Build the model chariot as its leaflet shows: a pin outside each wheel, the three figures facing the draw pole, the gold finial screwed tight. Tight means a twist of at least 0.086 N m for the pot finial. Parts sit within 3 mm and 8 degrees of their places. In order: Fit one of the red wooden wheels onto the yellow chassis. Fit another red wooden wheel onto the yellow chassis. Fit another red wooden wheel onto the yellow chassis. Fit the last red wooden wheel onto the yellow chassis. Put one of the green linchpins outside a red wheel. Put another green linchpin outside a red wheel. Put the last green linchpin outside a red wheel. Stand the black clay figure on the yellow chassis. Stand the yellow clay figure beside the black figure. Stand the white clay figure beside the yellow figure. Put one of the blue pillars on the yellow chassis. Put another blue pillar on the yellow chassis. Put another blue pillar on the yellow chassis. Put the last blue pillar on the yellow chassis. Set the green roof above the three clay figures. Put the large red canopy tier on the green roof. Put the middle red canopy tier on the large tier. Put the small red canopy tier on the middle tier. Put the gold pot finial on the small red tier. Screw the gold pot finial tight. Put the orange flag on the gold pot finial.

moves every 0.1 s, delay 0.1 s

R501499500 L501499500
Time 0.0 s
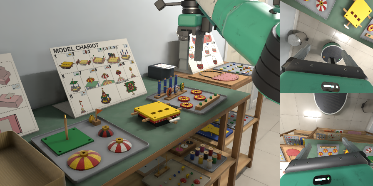C520 R630527486500600501450501413110e670512558 L536541421500600500550500587110e555521337

B503503499
B511510495
R500500499 B521519489
B531528485
B538536482
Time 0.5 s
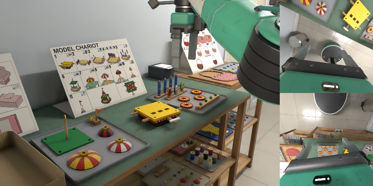C520 R624526486500600501448500415110e667512557 L529541424499600500552500585110e548521338

B543540479
B546542478
B545540479
B542538480
B535532483
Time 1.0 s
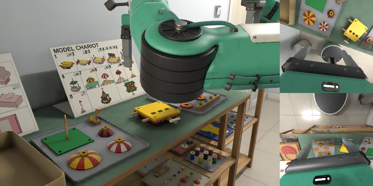C520 R596527485501600501441501419110e645512552 L496542430500600500559500581110e507521345

B526524487
B516515492
hold
hold
hold
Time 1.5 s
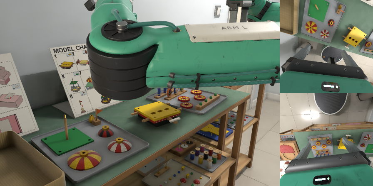C520 R589527485501600501439501421110e639512551 L487541433500600500561500579110e495521347

hold
hold
hold
hold
hold
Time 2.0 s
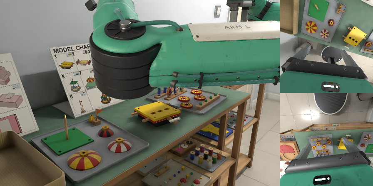C520 R589527485501600501439501421110e639512551 L487541433500600500561500579110e495521347

L502499500
L503500502501500499500
L507501506502499497500
L513502511504498495500e500502503
L519503516506496493500e499500503
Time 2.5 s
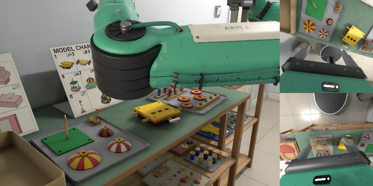C520 R589527485501600501439501421110e639512551 L489542435503600502560496580110e495522348

L525504520508495490500e500501504
L532504525509494486500e499504506
L539500529510492483500e500502507
L546500531509489478500e499506508
L551493533509487474500e500503508
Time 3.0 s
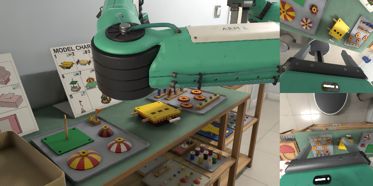C520 R589526485501600501439501421110e639512551 L506543448525595518546472584110e495523350

L555490534507485470500e499507509
L557481535506483466500e500506509
L558477534502481461500e500509510
L555467534498480457500e500505510
L551463534493479452500e500508511
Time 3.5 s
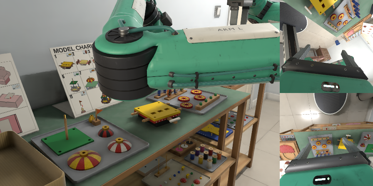C520 R589527485500600501439501421110e639511551 L534535465566565538495453588110e495525354

L542458534489478449500e500507510
L532456533484478446500e501510511
L521457534479479444500e501510511
L508463535475481443500e501510510
L496471537472481441500e501510510
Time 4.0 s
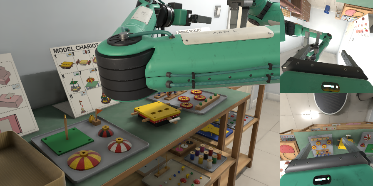C520 R589527485500600501439501421110e639512551 L552514483581507559441515579110e495527359

L484479536470482441500e501508508
L473489534469482441500e501506506
L465500532468481443500
L461512527468481446500
L461524521468481448500
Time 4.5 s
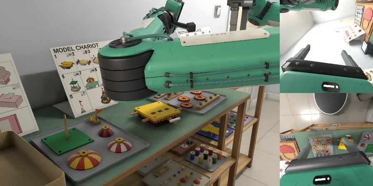C520 R589527485500600501439501421110e639512551 L537509503540482590494597522110e496530363

L465534514469482451500
L471542508470482453500e500500501
L478548501470483456500e500500501
L487551495471484460500
L493549489472485464500
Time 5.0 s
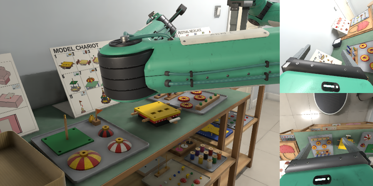C520 R589527486500600501439501421110e639512551 L524529507510514599563575483110e496529363

L499547485473485467500
L503542482475486472500
L507538480478488476500
L508532480481490480500
L508526481483492484500e500495503
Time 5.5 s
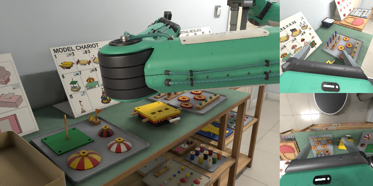C520 R589527486500600501439501421110e639512551 L524554497505556583596519482110e496529363

L508521483485494487500e499493501
L507514487489495490500e500497503
L505509491492496493500
L504504495
L502502497
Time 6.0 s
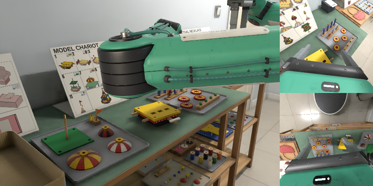C520 R589527485500600501439501421110e639512551 L527561491508569572599500488110e496528363

hold
L500499499500500500500
hold
R500502502501501501500
R497510508503503502500e512496504
R495520516506506504495e521492506
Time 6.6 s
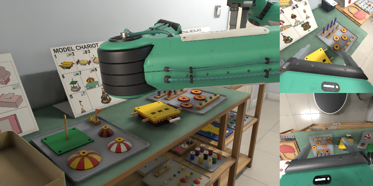C520 R589528486500600502438501421110e639512551 L527561491509569572599500488110e496528363

R492529524510509507500e528487507
R490535529511510508485e531483506
R489537532512511509500e528486505
R490537532512511509489e519500504
R490537532512511509500e512514504
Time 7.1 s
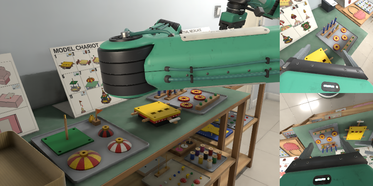C520 R584545501490597521425506434085e652505554 L527561491509569572599500488110e496528363

R490537531512511509489e507519503
R490536531512511509500e506519503 L501499500
R490536531512511509489
R490536531512511509500
R490536531513511509500
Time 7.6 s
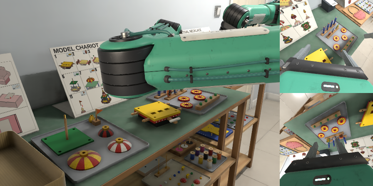C520 R578567520482587546412506453061e657516555 L527561491508569572599500488110e496528363

R490535530513511509500
R491536529512511509500
R492537527511510508500
R493536522509508507503
R495535515506505505500
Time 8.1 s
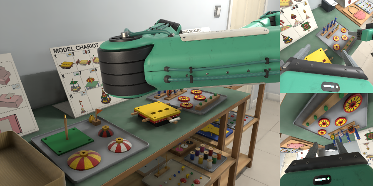C520 R574584534481574565405502470061e655525555 L527561491509569572599500488110e496528363

R498534509504503503496
R499528504502502502500
R500520501501501501500
R500510499
hold
